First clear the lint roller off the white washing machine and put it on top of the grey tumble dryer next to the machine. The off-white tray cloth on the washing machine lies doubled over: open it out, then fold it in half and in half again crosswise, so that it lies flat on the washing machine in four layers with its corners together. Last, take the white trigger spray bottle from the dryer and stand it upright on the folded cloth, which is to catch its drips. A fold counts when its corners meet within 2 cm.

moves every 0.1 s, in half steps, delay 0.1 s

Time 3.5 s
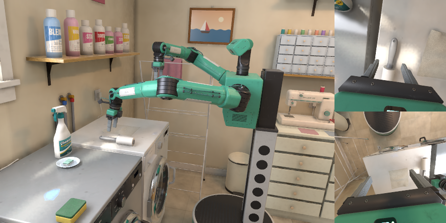C516 R487565652501600500475500403110e546522723 L421629597483598504524500597065e501553536

L499516506
L493536511500500500496
L489552511e487530532
L489558511
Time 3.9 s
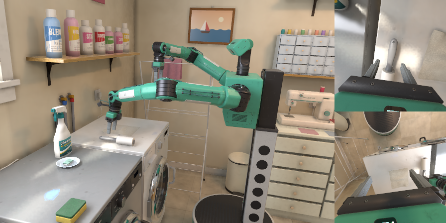C516 R487565652500600500475500403110e546522723 L419634598483599504524500597061e500555538

L491556509
L495554507
L494542503
L496532502
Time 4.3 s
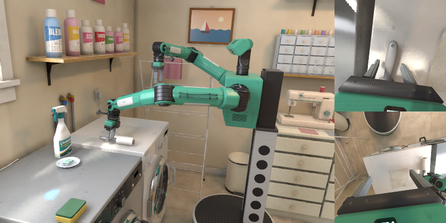C516 R487565652501600500475500403110e546522723 L417647600484599504524500597061e498563543

L500516502
L502502502
hold
L504498500500500500460
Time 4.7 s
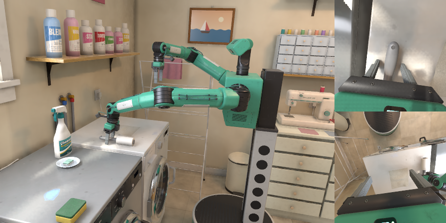C516 R487565652501600500475500403110e546522723 L416650600483599504524500597061e497566545

L504498502500500500460
L502498502500500500460
L502496502500500502471
hold
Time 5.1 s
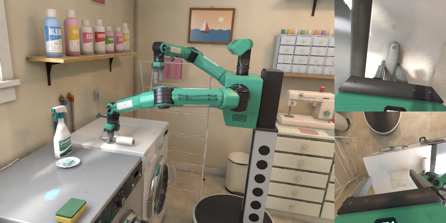C516 R487565652501600500475500403110e546522723 L416651600484599504524500597028e497566545

hold
hold
R494510503498516502500 L502474500
R485522506498532504500 L503448494e500472500
R481526508496536504500 L503430472
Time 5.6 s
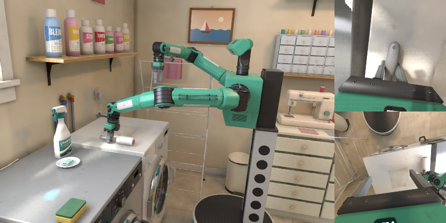C516 R486566652500600500471500404110e546522723 L416649600483598504524500597028e498565544

R483524506496536504497 L502428445
R483524506497538506500 L501450415500500498500
R480524504499538506500 L499478398
R481524506498536504500 L498496394e519504450
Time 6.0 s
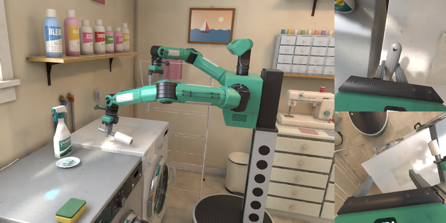C516 R481572653496600498445496417107e545524724 L416636588483598504524500597028e501558534

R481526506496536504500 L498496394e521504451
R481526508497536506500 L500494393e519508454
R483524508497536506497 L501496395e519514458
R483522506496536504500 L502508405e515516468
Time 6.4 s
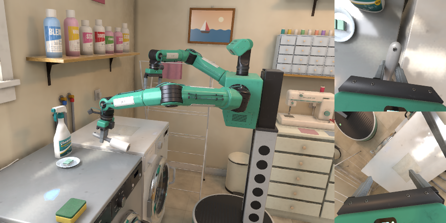C516 R476578654492600498424493435107e545525724 L415635564483598504525500597028e506558521

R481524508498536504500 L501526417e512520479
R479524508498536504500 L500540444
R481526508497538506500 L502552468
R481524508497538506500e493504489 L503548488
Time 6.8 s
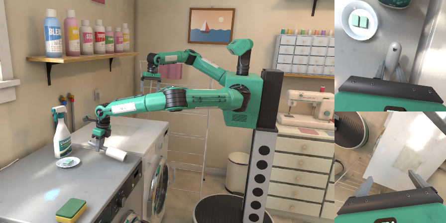C516 R471584655489599499410490459104e543527723 L414641546483598505524500597028e509562514

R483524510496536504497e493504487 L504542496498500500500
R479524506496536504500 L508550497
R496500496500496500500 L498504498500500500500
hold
